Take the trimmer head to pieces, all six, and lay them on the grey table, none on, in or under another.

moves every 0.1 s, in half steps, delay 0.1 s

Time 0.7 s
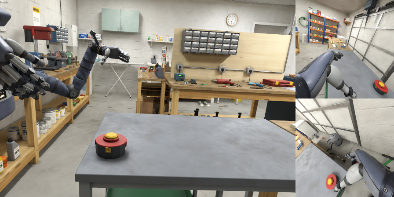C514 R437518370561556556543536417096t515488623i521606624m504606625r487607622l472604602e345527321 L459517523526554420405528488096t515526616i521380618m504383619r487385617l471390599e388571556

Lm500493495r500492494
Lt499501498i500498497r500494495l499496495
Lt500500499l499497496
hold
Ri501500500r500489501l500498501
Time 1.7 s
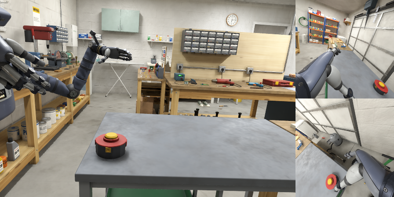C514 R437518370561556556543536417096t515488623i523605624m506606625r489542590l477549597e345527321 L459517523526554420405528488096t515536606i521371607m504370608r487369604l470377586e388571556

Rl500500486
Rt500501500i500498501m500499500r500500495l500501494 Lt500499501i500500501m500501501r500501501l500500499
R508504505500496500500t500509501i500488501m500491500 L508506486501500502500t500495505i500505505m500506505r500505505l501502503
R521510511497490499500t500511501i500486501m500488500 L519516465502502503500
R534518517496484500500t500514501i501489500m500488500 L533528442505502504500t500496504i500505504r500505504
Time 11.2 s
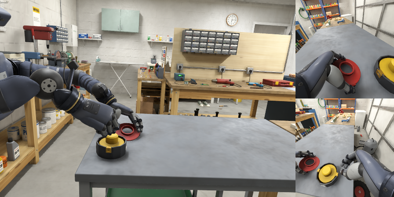C514 R472561393507581558599500488006t515537625i524557625m507557625r490540566l479539560e378542326 L483587451517586452402510484096t515512622i522402627m503391625r488404622l473402606e405547537

Rt500479500i500519500m500520500 L499504498t500501500i500499500m500499500r500498500l500499500
Rt500477499i500523500m500519500 Lt500502498i500498499m500498498r500497500l500498499
Rt500484500m500516500 Lt500503498i500496499m500497498r500495500l500497498
Rt500491500 L499502498t500505497i500493497m500496496r500494500l500495497
Lt501511495i499479488m501489491r500481492l500485490
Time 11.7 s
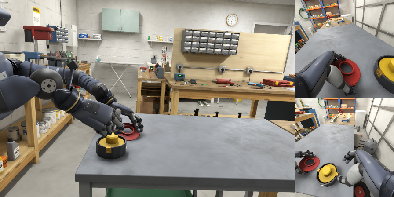C514 R472561393507581558599500488056t515511624i524583625m507581625r490540566l479539560e378542326 L483587451517586452402511484096t515515620i522401626m503388623r488401622l473402606e405547537

Lt503514493i499474482m501489491r500477488l498480486
Lt500509495i499480486r500483490
Lt499505496i500492494r500492494
R499502506 Lt498502498i500500501l499495495
R500510519
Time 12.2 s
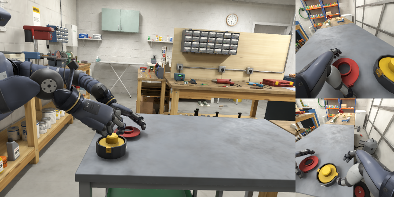C514 R472561393507581558599500488063t515508625i524585625m507586625r490540566l479539560e378542326 L483587451517586453402510484096t516529613i521374610m504375614r487376610l471383592e405547537

R500520535 L499494503
R501528548 L497476507
R501532556 L496456512
R502532553 L494440520
R501532544 L492430529e493454528
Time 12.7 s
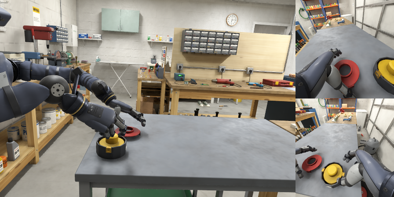C514 R473567404507581558599500488063t515508625i524585625m507586625r490540566l479539560e384548330 L482581453517586452402510484096t515531612i521376612m504375613r487376609l471380589e404543540

R502532534e515510509 L488428533
R502530527e512510509 L487436532
R501526525 L491462520
R501526521
R502516511
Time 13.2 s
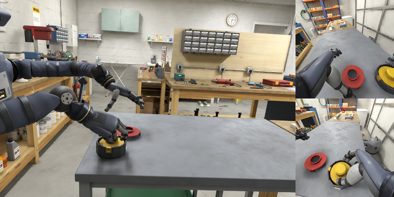C514 R473575412507581558599500488063t515508625i524585625m507586625r490540566l479539560e387551332 L480566460517586452402510484096t515531612i521376612m504375613r487376609l471380589e402535546

hold
hold
hold
Rt500505500i500494500m500495500
Rt500512500i500487500m500488500
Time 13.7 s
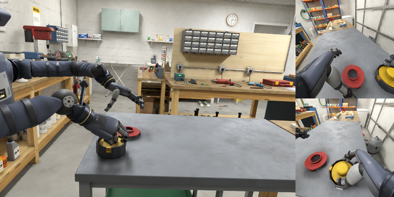C514 R473577413507581558599500488063t515508625i524585625m507586625r490540566l479539560e388552333 L480566460517586452402510484096t515531612i521376612m504375613r487376609l471380589e402535546

Ri500488500m500488500
Rt500511500i500490500m500489500
Rt500504500m500495500
Rt500502499i499499500m500499499
Rt501511498i499496499m499496498r500501498l500500498
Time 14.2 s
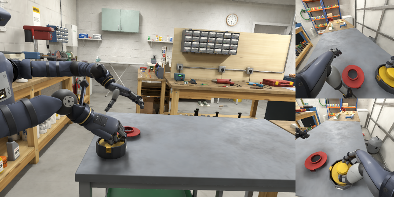C514 R473577413507581558599500488040t515518625i524572626m507573626r490540566l479539560e388552333 L480566460517586452402510484096t515531612i521376612m504375613r487376609l471380589e402535546

Rt502519496i499493498m499493497r500500497l501500497
Rt502520496i499491498m500491498r500500497
Rt501520496i499489498m500489498r500500497l501501497
Rr500500497
Rm500490497r500500497l500500498
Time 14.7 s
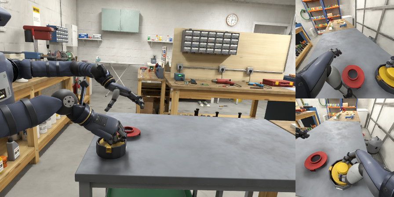C514 R473577413507581558599500488038t515520624i524572625m506572625r490540563l479539557e388552333 L480566460517586452402510484096t515531612i521376612m504375613r487376609l471380589e402535546

Rr500500497l500500498
R498494501
R500478500t502521495r500501497l500501498
R500458500
R500446500
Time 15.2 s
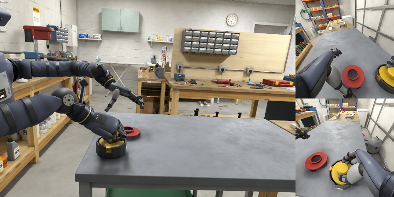C514 R474574413507581558599500488037t515519624i524571625m507572625r490541558l479540553e389551333 L480566460517586452402510484096t515531612i521376612m504375613r487376609l471380589e402535546

R503442501r499501499l500501498
R513446499
R530456496
R561482488500502500500r500501499
R587506484
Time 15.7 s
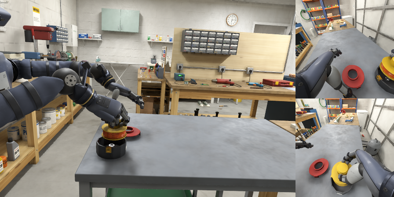C514 R477561413507581558599500488037t515519624i524571625m507572625r490542557l478542551e393550335 L480566460517586453402510484096t515531612i521376612m504375613r487376609l471380589e402535546

R597520483500502500500
R597526483500504500500
R591530484499506498500e544508546
R579538487e537506541
R549552491
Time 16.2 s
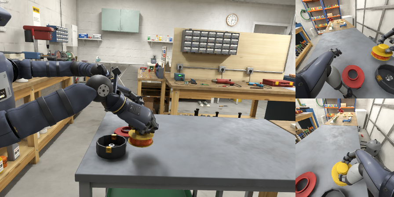C514 R502566408508581558599501485037t515519624i524571625m507572625r490542556l478542551e406553347 L480566460517586453402510484096t515531612i521376612m504375613r487376609l471380589e402535546

R520560495
R505550497
R500532500
hold
hold
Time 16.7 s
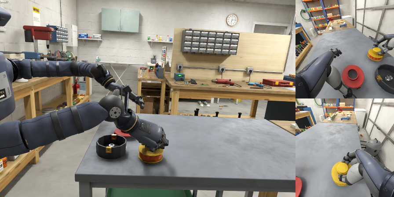C514 R508579407509581558599500484037t515519624i524571625m507572625r490542556l478542551e408558351 L480566459517586453402510484096t515531612i521376612m504375613r487376609l471380589e402535546

R500500500
hold
Rt502514498i499493499m500493498
Rt500504500i500498500m500498500
Rt500499500i500501500m500501500
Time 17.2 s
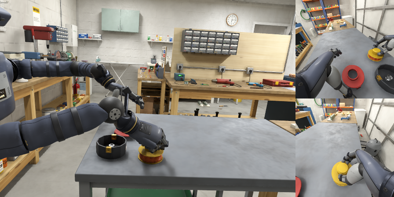C514 R508579407509581557599500484038t515519625i524572626m507572625r490542556l478542551e408558351 L480566460517586452402510484096t515531612i521376612m504375613r487376609l471380589e402535546

Rt500498500i500502500m500502500
Rt500497500i500504500m500504500
Rt500497500i500505500m500505500
Rt500493500i500509500m500509500r500498503l500499501
Rt500495500r500498506l500498505
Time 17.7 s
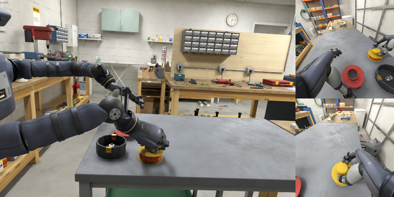C514 R508579407509581558599500484046t515515625i524576626m507576626r490542556l478542551e407558351 L480566460517586452402510484096t515531612i521376612m504375613r487376609l471380589e402535546

Rr500499505l500499504
Ri499501500r500500503l501499506
Rr500500502
Rr500500502l501499504
R499494503r500500502l500500502
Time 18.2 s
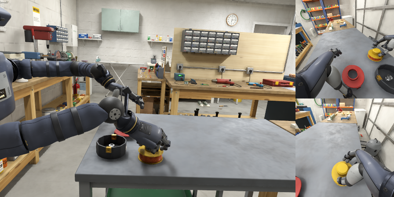C514 R508579407509581558599500484058t515510625i524583626m507583626r490540562l479539558e407558351 L480566460517586452402510484096t515531612i521376612m504375613r487376609l471380589e402535546

R499476503r500500502
R497458502r500500502
R486456504492494498500
R473466505482486494500r500500501
R463482509477482493500
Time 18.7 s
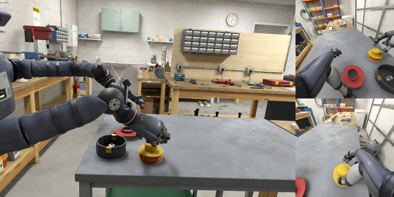C514 R507572407509583556599499486058t515510625i523583626m507583626r490540565l478539560e408555350 L480566460517586452402510484096t515531612i521376612m504375613r487376609l471380589e402535546

R457494510474480492500
R456498513474478492500
R458500512474478492500
R458502512474476492500
R456502513472476493500
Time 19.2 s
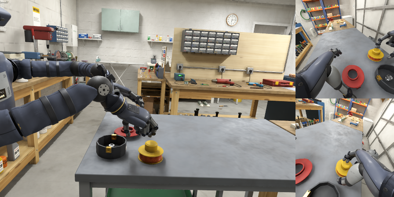C514 R496570410507593536599490506058t515510625i523583626m507583626r490540566l478539560e405553346 L480566460517586452402510484096t515531612i521376612m504375613r487376609l471380589e402535546

R456500513472478493500
R456500513474478492500
R456502513474478492500e490488487
R456502513474478492500e495484491
R453502512474478492500
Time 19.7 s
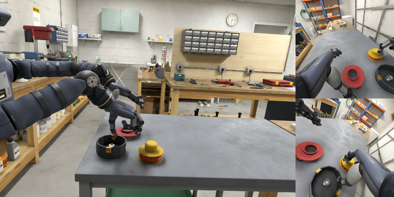C514 R484571412509599513595488530058t515510625i523583626m507583626r490540566l478539560e403550343 L480566460517586452402510484096t515531612i521376612m504375613r487376609l471380589e402535546

R457502510474480492500
R463502509478482495500
R470502509483486496500
R484500505490492499500
R494500501
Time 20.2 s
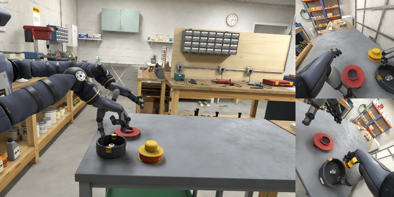C514 R474572414514599493587491548058t515510625i523583626m507583626r490540566l478539560e402548342 L480566460517586452402510484096t515531612i521376612m504375613r487376609l471380589e402535546

hold
R500500500500500500500
R500502500t500505500i500496500m500495500
R500512500t500511500i500489500m500488500
R498524501t500511500i500489500
R498530501t500503499i500498499m500498499
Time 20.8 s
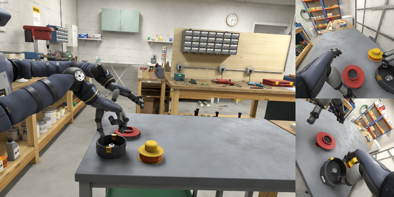C514 R473573414514599492586492549048t515515625i523578626m507578626r490540566l478539560e401548342 L480566460517586452402510484096t515531612i521376612m504375613r487376609l471380589e402535546

R500532500t501510498i500495499m499495498r500500498l500500498
R500534500t500501500i500498500m500498500r500500501l501500500
R498538501t501507499i500494499m500495499r500500499l501500499
R498536501t500498501i500501500m500501501r500500501l500500501
R498532501i500501500
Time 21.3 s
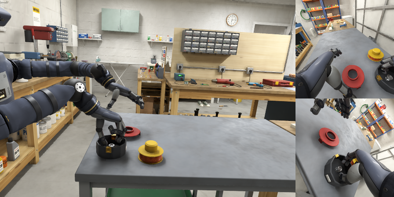C514 R473582414514599492587492549031t515524624i523570625m506570625r490540566l479539559e400551341 L480566460517586452402510484096t515531612i521376612m504375613r487376609l471380589e402535546

R500518500l500500501
hold
hold
Rt500506500i500496500m500495500
Rt500512500i500489500m500488500
Ri500489500
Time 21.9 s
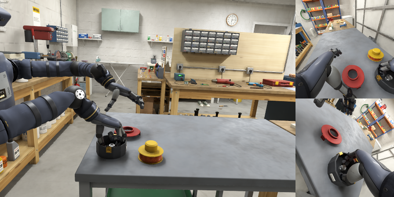C514 R473586414514599492586492550031t515524625i523570625m506570625r490540566l479539560e399553341 L480566460517586452402510484096t515531612i521376612m504375613r487376609l471380589e402535546

Rt500504499i500499500m500498499
Rt501508497i499498499m500498498r500500498l500500498
Rt501512496i499496498m500497498r500500497
Rt501510497i499494498m500496498r500500497l501500497
Rm500496499r500500497
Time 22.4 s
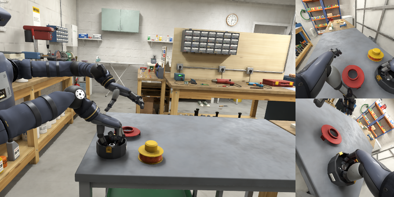C514 R473586414514599492587492549014t515534624i523563625m506561624r490540564l479539558e399553341 L480566460517586452402510484096t515531612i521376612m504375613r487376609l471380589e402535546

Rr500500497l501501497
Rr500500497
Rr500500497l500500498
R500494500r500501497l500500498
R498478501
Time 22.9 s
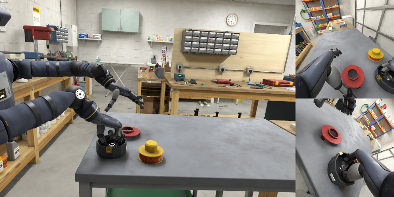C514 R473586414514599492586492549013t515534624i523563625m506561625r490540560l479540554e399553341 L480566460517586452402510484096t515531612i521376612m504375613r487376609l471380589e402535546

R498460501r500501498l500501498
R500450500
R504446495
R512452481500504500500r499501499l500501499
R519464462500506500500
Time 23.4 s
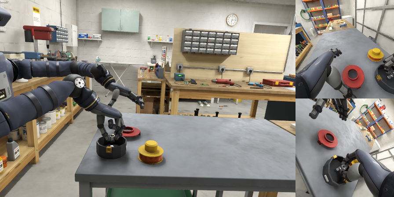C514 R473576414514599492586491549013t515534624i523563625m506561625r490541557l479541552e401550342 L480566460517586452402510484096t515531612i521376612m504375613r487376609l471380589e402535546

R534490437500510500500
R544512419500512500500e479490480
R546528418500512500500
R541536428500510500500
R525550457500506500500
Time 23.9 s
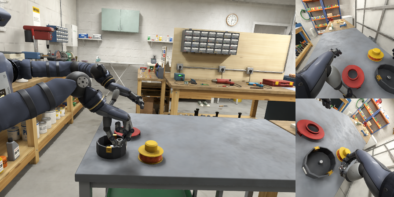C514 R482575397513599491591492541013t515534624i523563625m506561625r490542556l478542551e397547338 L480566460517586453402510484096t515531612i521376612m504375613r487376609l471380589e402535546

R511556484499504498500
R502548499
R498532501
R497514502
hold
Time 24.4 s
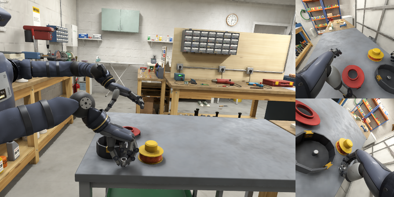C514 R486587391513599490592492538013t515534624i523563625m506561625r490542556l478542551e395551337 L480566460517586452402510484096t515531612i521376612m504375613r487376609l471380589e402535546

hold
R500500500t500508498m500496498r500501499 L498498504
Rt500504499i500498499m500498499r500501500 L485494521500496500500
Rt500499500i500501500m500501500r500499500 L470490542500494500500
Rt500499500i500502500m500502500r500499500 L456488562500492500500
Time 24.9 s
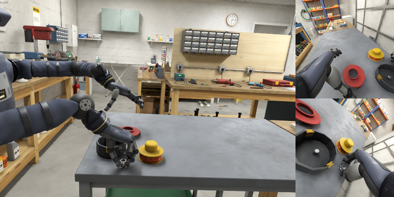C514 R486588391513599490592491538014t515533624i523563625m506561624r490543556l478542551e395551337 L479566461517586453402510483096t515531612i521376612m504375613r487376609l471380589e401535548

R498496501t500498500i500503500m500503500 L448486572500490500500
R497484499t500497500i500504500m500504500 L444484574500490500500
R497468499t500491500i500509500m500509500r500499502l500499502 L445484571500490500500e451488565
R499454498t500489500m500511500r500499506l500499503 L452484563501490502500
R500448500t500491500i500506500r500499505l501497504 L460488550501492502500
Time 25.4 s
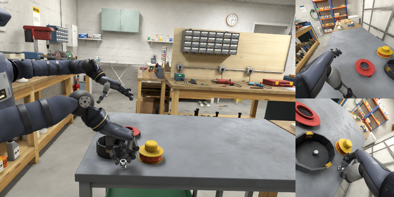C514 R485584391513599490592491538025t515528624i524569625m506567625r490541557l478541552e395549337 L466562480522586454404511474096t515531612i521376612m504375613r487376609l471380589e390534566

R500448500t500495500m500504500l501499505 L478496530
R502452499m500501501r500500502
R502470499r500500502l500500503
Rt500499500r500500502
Rr500500502l500500502
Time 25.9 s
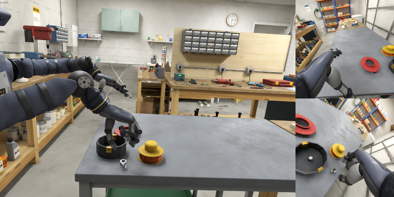C514 R486572391513599490592491538041t515519624i524575625m506575625r490540563l479539558e396546337 L461560487523586455405511471096t515531612i521376612m504375613r487376609l471380589e385533571

Rr500500502
Rr500500502
Rt500496501i499505502m499496498
R500500500t500487502i497515502m499483487
Rt500478501i495522501m499471468
Rt501477498i495520498m500476459
Rt501482497i495515496m501488466
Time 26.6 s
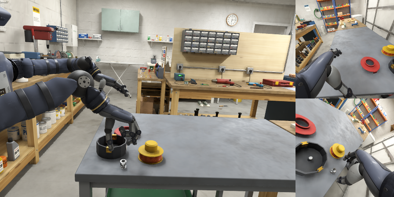C514 R486572391513599490592491538056t515501626i520595627m505550601r490540566l478539560e397546337 L461560487523587456405511471096t515531612i521376612m504375613r487376609l471380589e385533571

Rm501497486
Rm501499494
Ri499505498m500500496
R498500501500498500500t499504501i499497500
R495498503498492497500t499512501i499489500
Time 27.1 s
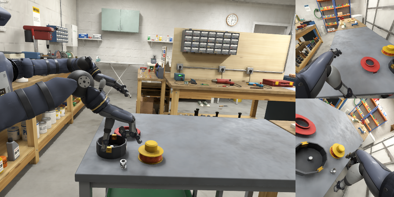C514 R486572391513599490592491538070t516488623i516601625m506543576r490540566l478539560e397546337 L461560487523587456405511471096t515531612i521376612m504375613r487376609l471380589e385533571

R491496505496486493500t500514501
R487498510492478491500t500513500i500494499
R481500511488472488500t500512500i500491499
R480500513488468488500t500513500i500489500
R481500511490468487500t500513500i500489500
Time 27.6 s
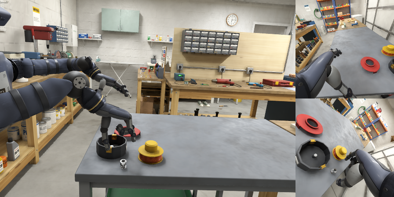C514 R483571393522597487584488553045t515506624i515588625m506543574r490540566l478539560e394546335 L461560487523587456405511471096t515531612i521376612m504375613r487376609l471380589e385533571

R483500510490470487500t500511500i500488500
R481498511488470488500t500509500i500488500
R481498511488468488500t500508500i500494500
R483498510489468486500t500502500i500495500
R482498509489468486500t500503500
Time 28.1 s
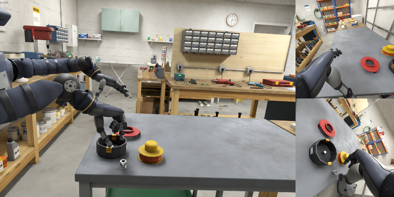C514 R479571396537592485563487577019t515523624i515570626m506543574r490540566l478539560e389545332 L461560487523587456405510471096t515531612i521376612m504375613r487376609l471380589e385533571

R480498510490468487500i500496499
R481500511490470487500t501507498i501492498m500500498r500500498l501500498
R481500511488470488500t500501500i500498500m500500501r500500501l501500500
R481500511488468488500t500504499i500496499m500500499r500500499l500500499
R480500510488468488500t499498501i499504501m500500501r500500501l500500501
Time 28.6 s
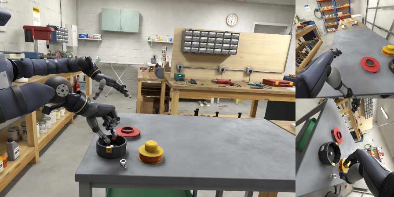C514 R474570399552585489536490593011t516528624i516563624m506543573r490540565l479539559e384544330 L461560487523587456405511471096t515531612i521376612m504375613r487376609l471380589e385533571

R482500509490470487500
R483500510490470487500
R485500509491472489500i500501500
R488500507490478492500
R495500503495488496500
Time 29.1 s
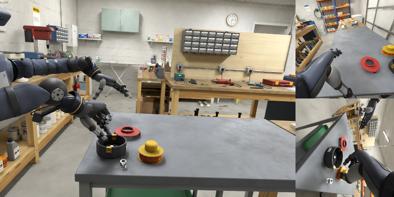C514 R470570402565576498505498600014t515526625i515567625m506543574r490540566l479539560e381543328 L461560487523587456405511471096t515531612i521376612m504375613r487376609l471380589e385533571

R498500501
hold
hold
R509518499
R517536497
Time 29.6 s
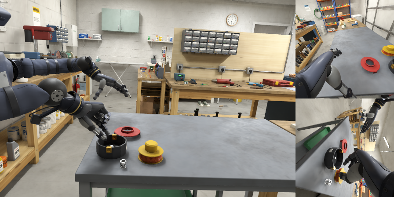C514 R469570403565576499502500600014t515526625i515567625m506543574r490540566l479539560e381543328 L461560487523587456405511471096t515531612i521376612m504375613r487376609l471380589e385533571

R517542497
R511538498
R506534499
R502528499
R500518500
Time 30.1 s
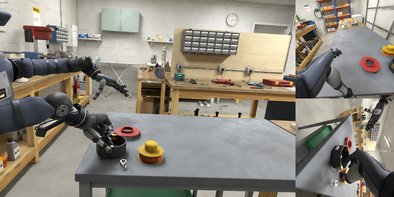C514 R473580402565576499502500600014t515526625i515567625m506543574r490540566l479539560e382546329 L461560487523587456405511471096t515531612i521376612m504375613r487376609l471380589e385533571

hold
hold
hold
Rt500506500i500496500
hold
Rt500506500i500496500
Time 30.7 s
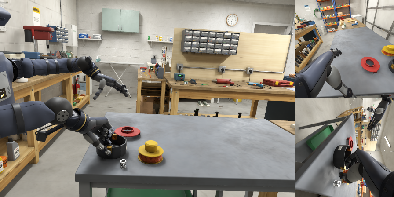C514 R473582402565576499502500600013t515527625i515566625m506543574r490540566l479539560e382546329 L461560487523587456405511471096t515531612i521376612m504375613r487376609l471380589e385533571

Rt500505500i500495500
Rt500505500
Rt500505500i500495500
Rt500505500i500495500
Rt500505500i500499500
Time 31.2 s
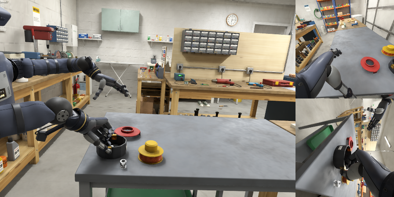C514 R473582402565576499502500600001t515536625i516560626m506543574r490540566l479539560e382546329 L461560487523587456405511471096t515531612i521376612m504375613r487376609l471380589e385533571

Rt501503499i501496499
Rt501508497i502491497m500500498r500500498l500500498
Rt502513495i503485495m500500497r500500497
Rt501514494i502485494m500500497r500500497l501500497
Rt501514495i502484494m500500497r500500497
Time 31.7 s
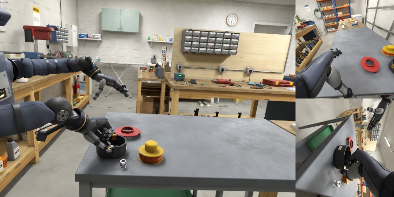C514 R473582402565576499502500600000t515538624i517558626m506543572r490540564l479539558e382546329 L461560487523587456405511471096t515531612i521376612m504375613r487376609l471380589e385533571

Rm500500497r500500497l501501498
Ri503485495m500500497r500500497l500500498
Rt502515495m500500497r500500497l500500498
hold
R500490500m500500497r500501497l500501498
R498472501
